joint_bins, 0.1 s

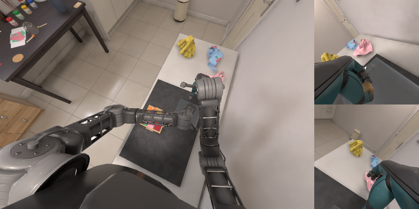R joints 27 2 -31 113 -3 -103 30, 527 -55 310, 0 0 -100, 100 0 0, 96, tips 15 -12 123, 21 106 124, 4 106 125, -13 107 122. L joints 32 8 -72 95 -2 -77 62, 448 -106 120, 6 -2 -100, -97 23 -6, 17, tips 15 -31 124, 24 -62 125, 6 -63 125, -10 -42 56. Torso joints 449. Camera 207 21 824, 28 13 -95, 41 -91 0

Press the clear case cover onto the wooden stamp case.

128 128 128 128 128 128 128 255 128 128 128 128 128 128 128 128 128 128 128 128 125 135 129 138 128 126 128 5 128 128 128 128 128 128 128 128 128 128 128 128 128
